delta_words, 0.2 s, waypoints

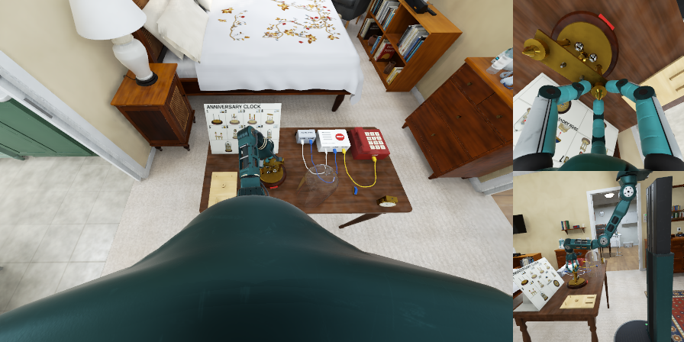R 32 760 453, 0 100 0, -95 0 -31, 28, tips 0 -22 152, 19 11 152, -19 11 152. Base. Head -3 62. Camera 917, 0 89 46, 100 0 0

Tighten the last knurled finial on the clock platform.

R right 1 down 1 near 2 ccw 28 open 1t500500500i501501500m500500500 B500500500
